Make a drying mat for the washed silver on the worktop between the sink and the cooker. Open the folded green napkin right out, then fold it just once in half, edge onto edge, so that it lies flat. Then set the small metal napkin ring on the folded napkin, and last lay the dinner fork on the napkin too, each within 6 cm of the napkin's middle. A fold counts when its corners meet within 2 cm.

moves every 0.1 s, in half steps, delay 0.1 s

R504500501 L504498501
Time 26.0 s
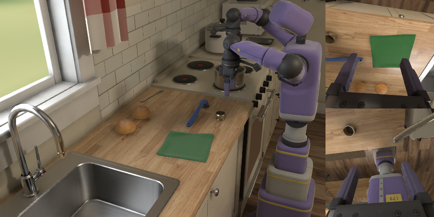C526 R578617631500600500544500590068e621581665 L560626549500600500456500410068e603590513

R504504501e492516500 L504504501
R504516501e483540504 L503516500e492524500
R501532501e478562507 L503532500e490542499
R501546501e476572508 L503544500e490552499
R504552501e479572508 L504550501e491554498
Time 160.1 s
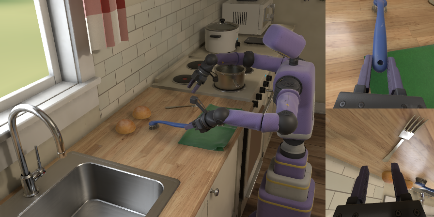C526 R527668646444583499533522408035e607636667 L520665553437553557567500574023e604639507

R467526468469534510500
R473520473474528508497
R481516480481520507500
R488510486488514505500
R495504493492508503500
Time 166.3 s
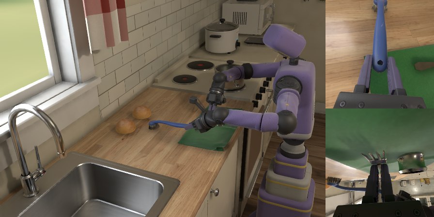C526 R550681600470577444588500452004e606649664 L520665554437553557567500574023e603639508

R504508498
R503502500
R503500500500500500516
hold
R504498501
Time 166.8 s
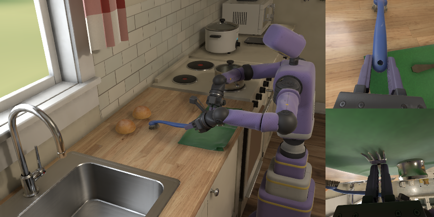C526 R550683599471578444588499453004e606650663 L520665554437553557567500574023e603639508

hold
hold
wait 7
R503480503501500501507
R504458504501500501519
R510440509500502500500
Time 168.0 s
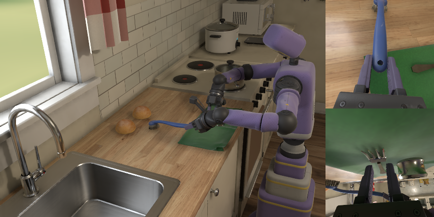C526 R550680600470578445588500452026e606648664 L520665554437553557567500574023e603639508

R515430519500504500516 L504496504500502500500
R526428534499510501500 L506488514501508501500
R534430549499516501509 L508478526501514501500
R539440562500520500500 L511472542501522501500
R540448569500522497505 L511470550500530500500
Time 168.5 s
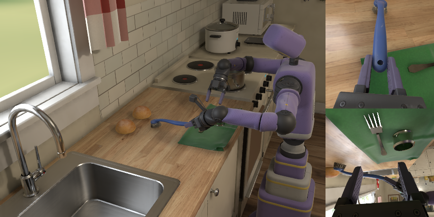C526 R555661609464577448583501444058e612638674 L520662558442553562573500568023e601639509

R539458567499520499500 L511480556500534500500
R537468563500518500503 L510490558499534501500
R534478555501514499500 L510496558499534501500
R529484548501512499500 L509500556499536499500
R522490539500510500500 L508504553497536497500
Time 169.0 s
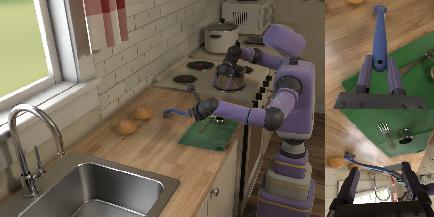C526 R565652626456578455572500431066e623635686 L523659573466554577591500541023e589638515

R517496529500506500500 L508506551494534497500
R511498515 L507510546490532499500
L504512541489532501500
L500518533487532502500
L499526528485532502500e457494553
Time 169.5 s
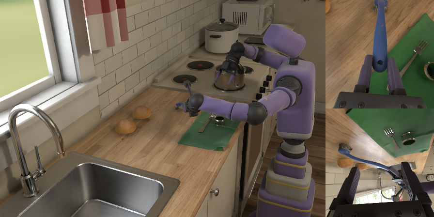C526 R567651631454578456569500428066e626635688 L523662586493560580600500509023e577637526

L500534524482530502500e455494559
L500536521482530502500
R504498501 L500540518479530503500
L500542518479526503500
L499538516479522505500
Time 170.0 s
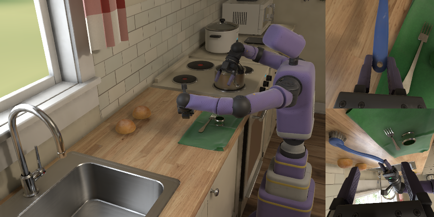C526 R567651631454578457569500428066e626635688 L522673592514573567598500479023e568637541

L501534511481518507500
L503530506482512505500
L504526504485506505500
L504518501490502505500
L506512500494500503500
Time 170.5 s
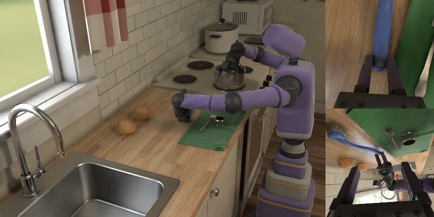C526 R567651631455578457569500428066e626635688 L521682594519583553594500467023e565638548

hold
L506500500500500500510
hold
hold
hold
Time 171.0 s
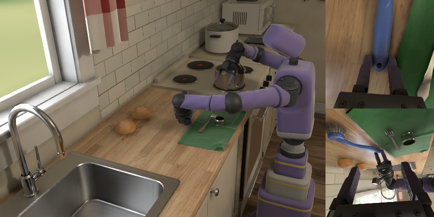C526 R567651631455578456569500428066e626635688 L521683594518584552594500467033e565638548

hold
hold
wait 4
L509498502
hold
hold
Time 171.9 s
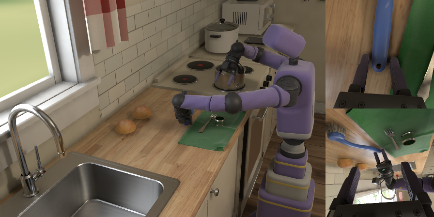C526 R567651631455578456569500428066e626635688 L521683594518584552594500467033e565638548

hold
L506478500499500501504
L506454497499500501513
L504436490500496500500
L503424479501492499509
L504426460504482498500
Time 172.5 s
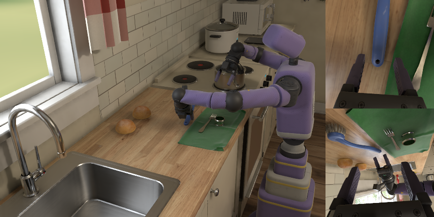C526 R567651631455578456569500428066e626635688 L521675593517584552595500468046e566634546

L506434443507472498507
L508440432507468498500
L506446427507468498503
L505456426506470500500
L505464426504474498500
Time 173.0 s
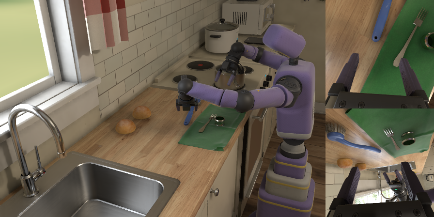C526 R567651631455578456569500428066e626635688 L521657577504580559600500493065e573629533

L505474435503478500500
L504482445500482500503
L503488457500486500500
L504492471500490500500
L505496486
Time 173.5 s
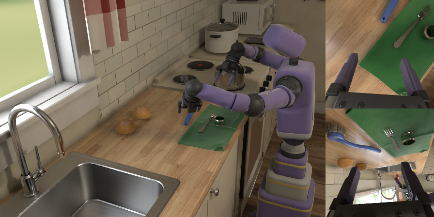C526 R567651631455578456569500428066e626635688 L521650559492579561599500514068e579630524

L504496496500498500500
hold
hold
hold
hold
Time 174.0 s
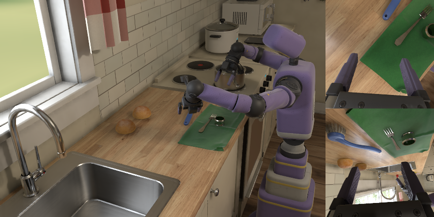C526 R567651631455578456569500428066e627635688 L521650557491579561599500515068e580630524

hold
hold
hold
hold
hold
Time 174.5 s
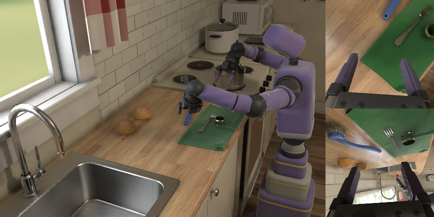C526 R567651631455578456569500428066e626635688 L521650557491579561599500515068e580630524

done
